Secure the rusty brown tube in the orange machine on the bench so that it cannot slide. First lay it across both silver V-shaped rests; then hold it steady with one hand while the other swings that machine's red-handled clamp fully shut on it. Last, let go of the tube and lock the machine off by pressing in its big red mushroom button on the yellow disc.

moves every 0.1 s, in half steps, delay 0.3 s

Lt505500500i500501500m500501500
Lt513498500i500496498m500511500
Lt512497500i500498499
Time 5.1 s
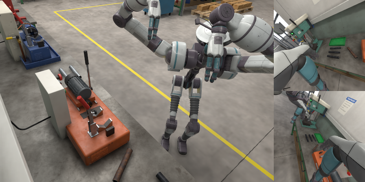C538 R528607517500600500487500401119t521487652i530630654m506630655e480623619 L589622446500600500513500599119t521514652i530370654m506370654e696615459

Lt508493501i500502501m500509500
Lt505490501i500506502
Lt504491501i500503501
Li500498499
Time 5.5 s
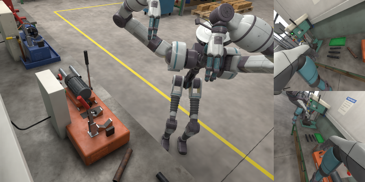C538 R528607517500600500487500401119t521487652i530630654m506630655e480623619 L589622446500600500513500599114t534510652i530369653m506381654e696615459

Lt503498500i500499500
Lt505500499i500501500
Lt506500499i500501500
Lt506500499i500498499
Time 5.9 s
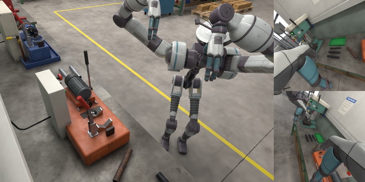C538 R528607517500600500487500401119t521487652i530630654m506630655e480623619 L589622446500600500513500599104t538501653i530371654m506382655e696615459

Lt505500499i500502500
Lt505500499
Lt505501500i500504501
R497508488500504500500t500503501i500497501m500496500 Lt504501500i500504501
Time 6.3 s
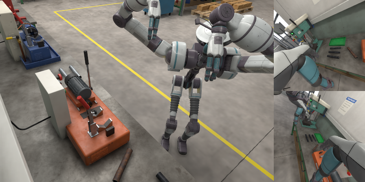C538 R528607517500600500487500401119t521487652i530630654m506630655e480623619 L589622446500600500513500599103t546501652i530372654m506382655e696615459

R492520469499512498500t500507501i500493501m500493500 Lt504500499
R486536447499522498500t500510501i500490501m500490500 Lt504500499
R480550427497530499500t500510500i500490500m500490500 Lt505500499i500502500
R478560416496534498500t500510500i500491500m500489500 Lt504500499
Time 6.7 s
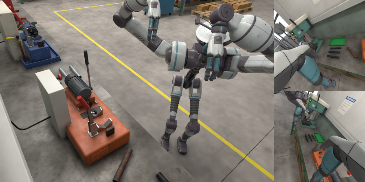C538 R527609514500600500483500401116t521490653i530626655m506626654e480623618 L589622446500600499513501599101t551501652i530378655m506382655e696615459

R475562411494534499500t500510500i500490500m500489500 Lt504500499
R475562411494536499500t500511500i500490500m500489500 Lt505500499i500502500
R477562410494536499500t500511500i500490500m500489500 Lt505500499
R477562410494536499500t500511500i500490500m500489500 Lt505500499i500502500
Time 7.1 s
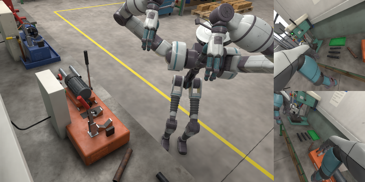C538 R522621497502600498460499408089t522503653i530612655m506612654e482617615 L589622446500600499513501599100t557501650i530380655m506382655e696615459

R477562410494536499500t500503500i500499500m500499500 Lt505500499
R475562411494538499500t500511499i500493499m500497499 Lt505500499
R474562409494538499500t499500500i500498500m500498500 Lt505499499
R474562409494536499500t500499500i500499500m500499500 Lt505499498
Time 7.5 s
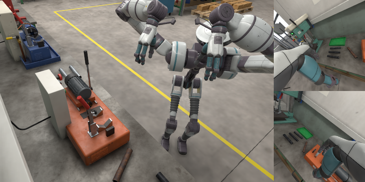C538 R517634478502600495437498422065t522515653i530601655m506601655e487605606 L589622446500600499513501599099t564502649i530382655m506382655e696615459

R475562408493536500500t501508500i500494500m500496500e517462405 Lt505499498
R475562408493538500500t500501500i500499500m500499500e507476395 Lt505500498
R474562409494538499500t500499500e510480388 Lt505500498
R474562409494536499500e503496385 Lt505500498
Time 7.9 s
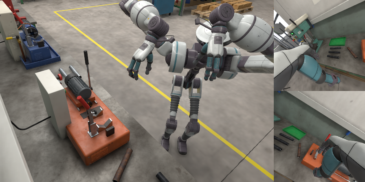C538 R512647458501600492419497442059t521519653i530598655m506599654e493593588 L589622446500600499513501599098t570500647i530382655m506382655e696615459

R476560413494536499500e509498386 Lt505500498
R476560413494536499500e509508386 Lt505500498
R477558414494534499500e508516385 Lt505500498
R477562417494534499500e504528387 Lt505500498
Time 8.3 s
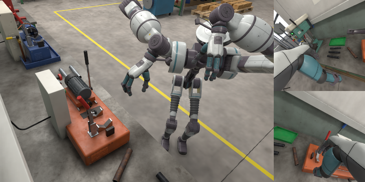C538 R506660439500599489406497466059t521518653i530598655m506598654e494591564 L589622445500600499513501599098t576500644i530382655m506382655e696615459

R477566417494536499500e506536389 Lt505499498
R477572422496536501500e508544389 Lt505499498
R482576428496536501500e497560394 Lt505499498
R483580434494534499500e483582401 Lt505499498
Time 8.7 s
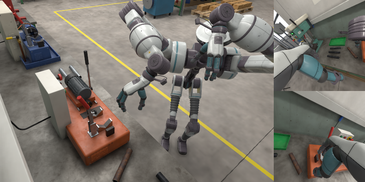C538 R501674421499599487400498492060t521518653i530598655m506598654e496596539 L589622446500600499513501599097t583500642i530382655m506382655e696615459

R483584442496528498500e480588415 Lt505499498
R483588449497520499500e482588428 Lt505499497
R486588454497514499500e491574439 Lt505499497
R489592462497512499500e502558446 Lt505499497
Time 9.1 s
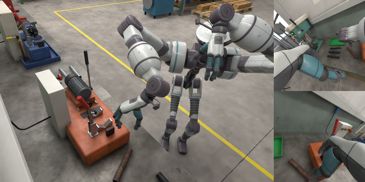C538 R498691406496599485401499516060t521518653i530598655m506598654e494611518 L589622445500600499513501599096t589499639i530382655m506382655e696615459

R494592468498512501500e506554451 Lt505499497
R494594473497510502500e496566457 Lt505499497
R493596478497510499500e496564462 Lt505499497
R493594483497510499500e502552467 Lt505499497
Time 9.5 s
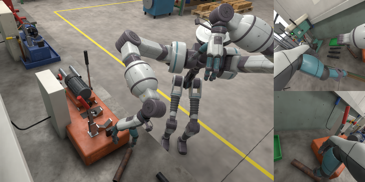C538 R495711398495599485404499527060t521518653i530598655m506598654e494626505 L589622446500600499513501599095t596497635i530382655m506382655e696615459

R496576486497508499500e504542473 Lt505499497
R499552491e500538481 Lt505499497
R499524496498502501500e497522492 Lt505499497
R500508500 Lt505499496
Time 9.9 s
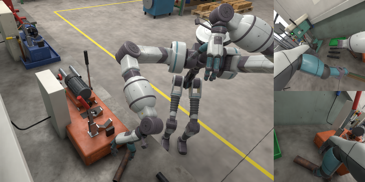C538 R494730394494599484406500533060t521518653i530598655m506598654e494638498 L588622445500600500513501599093t602496631i530382655m506382655e696615459

Lt505498496
R501500502 Lt505498496
R500506500t500502500i500497500m500498500 Lt504499496
R501524494t500505500i500495500m500495500 Lt504499496
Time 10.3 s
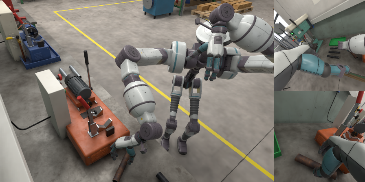C538 R494733393493598484406499534060t521518653i530598655m506598654e494641496 L589622446500600499513501599092t609495627i530382655m506382655e696615459

R500542493t500501500i500499500m500499500e496534491 Lt504499496
R501548494t500507500i500496500m500498500e488550493 Lt504498496
R499542498t500501500i500499500m500498500 Lt504498497
R498530501t500503500i500497500m500499500 Lt504498497
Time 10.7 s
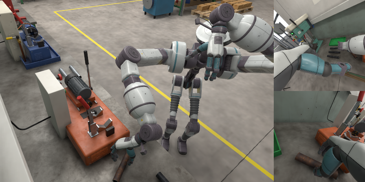C538 R494738392494598484406499534053t521521653i530594655m506595654e494644495 L589622446500600499513501599090t614493622i530382655m506382655e696615459

R500518500t500499500i500501500m500499500 Lt504499496
Lt504499496
R500502500i500501500 Lt504499496
Lt504498496
